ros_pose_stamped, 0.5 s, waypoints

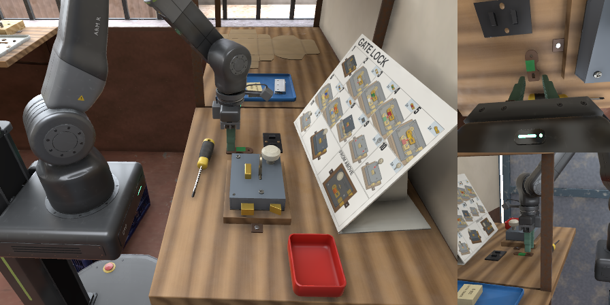R 405 164 32, 0 0 -100, 0 -100 0, 35. Camera 436 -559 537, -4 80 -60, 100 4 -1
pose: {position: {x: 0.4049, y: 0.1637, z: 0.0325}, orientation: {x: 1.000, y: 0.002, z: 0.000, w: 0.000}}
gripper: {position: 0.0354}

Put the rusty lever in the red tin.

pose: {position: {x: 0.4046, y: 0.1638, z: 0.0117}, orientation: {x: 1.000, y: 0.002, z: -0.001, w: 0.001}}
gripper: {position: 0.0348}
